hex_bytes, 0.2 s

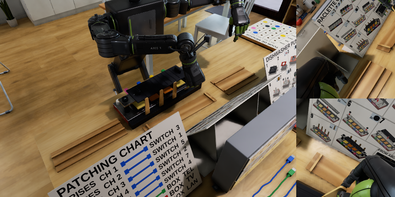R 172 619 706, -7 87 49, 53 45 -72, 0, tips 16 38 124, 17 53 126, 7 45 63, -10 43 56, -22 42 51. L 402 543 954, 0 100 0, -14 0 99, 23, tips 15 -20 124, 15 -74 125, 6 -44 74, -10 -40 66, -21 -39 59. Base. Camera 767, -3 71 70, 100 5 0

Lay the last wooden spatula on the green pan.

7D08148447A8883819FFF8008008008008008008008008008008008008008008007FB802802800800800C11800800800800800800800800800800800800800800800800800800
